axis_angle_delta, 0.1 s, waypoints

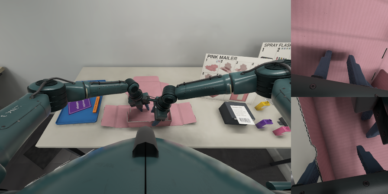R 419 -45 49, 4 26 -96, 100 2 5, 71. L 495 5 21, 2 -31 -95, 0 -95 31, 33. Base. Head 0 50. Camera 105 0 598, 64 0 -77, 0 -100 0

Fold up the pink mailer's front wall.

right position: -1.0 -0.1 -0.1; rotation: -0.40 -0.83 -0.38 0.4; gripper: 3.1
left position: -0.5 0.0 -0.8; rotation: 0.32 0.94 0.11 0.7; gripper: 3.4
base: 0.0 0.0 0.0
head: 0.1 0.0
